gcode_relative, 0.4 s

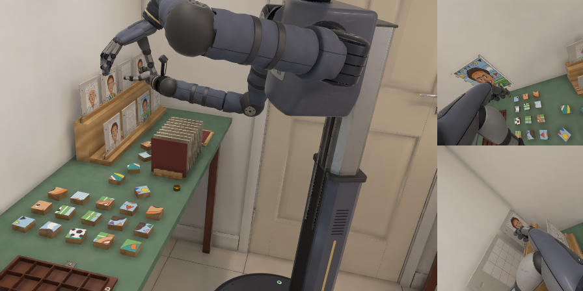R 522 -612 1009, 92 -39 -8, -39 -92 0, 96, tips 15 -25 115, 21 119 116, 4 119 117, -13 120 114, -28 116 93. L 508 -30 1182, 0 0 -100, -100 0 0, 96, tips 15 12 123, 21 -106 124, 4 -106 125, -13 -107 122, -28 -104 102. Base. Camera 466 1025 1470, -17 -89 -42, -98 15 8

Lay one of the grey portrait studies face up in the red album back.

T1 G91 G1 X4.3 Y-2.0 Z-1.0 A-0.1 B-0.2 C-0.1 S96.0
